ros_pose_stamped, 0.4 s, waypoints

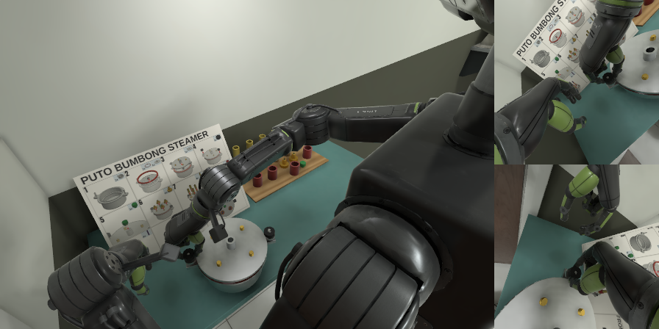R 382 261 929, 0 0 -100, 50 86 0, 8, tips 15 31 123, 16 63 124, 6 45 63, -10 43 56, -22 42 51. L 370 367 971, 0 0 -100, -93 36 0, 36, tips 15 -21 124, 24 -72 125, 7 -72 125, -10 -40 66, -21 -39 60. Base. Camera 11 356 1470, 61 -49 -62, -66 -75 -6
right_pose: {position: {x: 0.3820, y: 0.2611, z: 0.9290}, orientation: {x: 0.261, y: 0.965, z: 0.002, w: 0.000}}
right_gripper: {position: 0.0079}
right_thumb: {thumb_x: 0.0149, thumb_y: 0.0311, thumb_z: 0.1235}
right_index: {index_x: 0.0156, index_y: 0.0632, index_z: 0.1242}
right_middle: {middle_x: 0.0064, middle_y: 0.0447, middle_z: 0.0631}
right_ring: {ring_x: -0.0103, ring_y: 0.0429, ring_z: 0.0556}
right_little: {little_x: -0.0218, little_y: 0.0420, little_z: 0.0505}
left_pose: {position: {x: 0.3702, y: 0.3668, z: 0.9707}, orientation: {x: 0.566, y: -0.824, z: 0.001, w: 0.002}}
left_gripper: {position: 0.0359}
left_thumb: {thumb_x: 0.0148, thumb_y: -0.0213, thumb_z: 0.1240}
left_index: {index_x: 0.0240, index_y: -0.0723, index_z: 0.1247}
left_middle: {middle_x: 0.0067, middle_y: -0.0720, middle_z: 0.1250}
left_ring: {ring_x: -0.0097, ring_y: -0.0405, ring_z: 0.0662}
left_little: {little_x: -0.0208, little_y: -0.0388, little_z: 0.0600}
base: {forward: 0.0000, left: 0.0000, turn_left: 0.000}

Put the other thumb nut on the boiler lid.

right_pose: {position: {x: 0.3820, y: 0.2611, z: 0.9260}, orientation: {x: 0.262, y: 0.965, z: 0.002, w: 0.000}}
right_gripper: {position: 0.0000}
right_thumb: {thumb_x: 0.0168, thumb_y: 0.0411, thumb_z: 0.1201}
right_index: {index_x: 0.0167, index_y: 0.0511, index_z: 0.1212}
right_middle: {middle_x: 0.0063, middle_y: 0.0448, middle_z: 0.0631}
right_ring: {ring_x: -0.0105, ring_y: 0.0422, ring_z: 0.0564}
right_little: {little_x: -0.0216, little_y: 0.0420, little_z: 0.0505}
left_pose: {position: {x: 0.3703, y: 0.3670, z: 0.9707}, orientation: {x: 0.566, y: -0.824, z: 0.001, w: 0.002}}
left_gripper: {position: 0.0356}
left_thumb: {thumb_x: 0.0150, thumb_y: -0.0209, thumb_z: 0.1239}
left_little: {little_x: -0.0207, little_y: -0.0388, little_z: 0.0600}
base: {forward: 0.0000, left: -0.0001, turn_left: 0.000}
